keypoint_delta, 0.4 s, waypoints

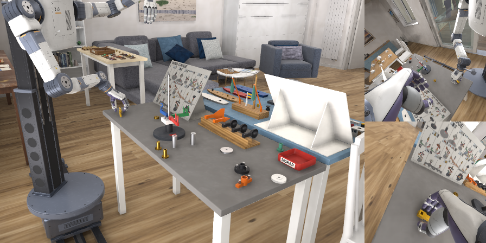R -370 577 1703, -2 100 7, 98 1 22, 33, tips 15 23 124, 21 71 125, 4 71 125, -13 72 122, -28 74 109. L -216 85 1900, -14 99 -2, -16 0 99, 28, tips 15 -25 124, 21 -69 125, 4 -69 125, -13 -69 122, -28 -71 109. Base. Camera 598, 0 36 93, 100 0 0

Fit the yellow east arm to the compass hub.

R500505500504500500495500498t500502500i500498500m500498500r500498500l500498500 L500500500501500495499500504t500501500i500500500l500500500 B500500500
